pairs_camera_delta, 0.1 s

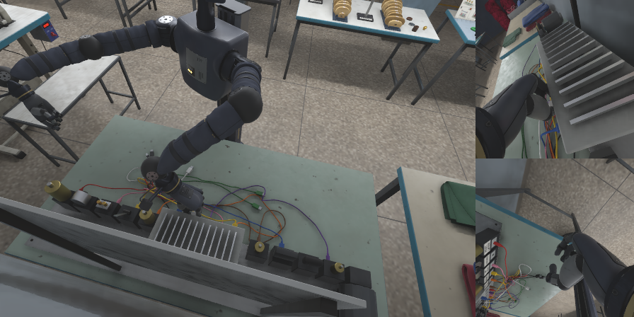R -716 -129 904, 83 56 8, -36 41 84, 10, tips 18 29 107, 18 65 108, 6 43 74, -10 41 66, -22 40 59. L -156 196 764, -9 69 72, -98 -21 7, 2, tips 7 -37 124, 15 -61 126, 7 -45 63, -10 -43 56, -22 -42 51. Base. Camera 862, 5 -57 -82

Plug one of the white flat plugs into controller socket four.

R: position x=-1 y=+2 z=+0 rotation rx=+0.1 ry=+0.0 rz=+0.0 thumb thumb_x=+0 thumb_y=+0 thumb_z=-1 index index_x=+0 index_y=+1 index_z=+0 middle middle_x=+0 middle_y=+0 middle_z=+0 ring ring_x=+0 ring_y=+0 ring_z=+0 little little_x=+0 little_y=+0 little_z=+0 | L: position x=-3 y=+6 z=-4 rotation rx=-2.1 ry=-0.3 rz=+0.7 grip=-2 thumb thumb_x=+13 thumb_y=-36 thumb_z=-18 index index_x=+8 index_y=+38 index_z=-21 middle middle_x=+0 middle_y=+0 middle_z=+0 ring ring_x=+0 ring_y=+0 ring_z=+0 little little_x=+0 little_y=+0 little_z=+0 | base forward=+0 left=+0 turn_left=+0.0
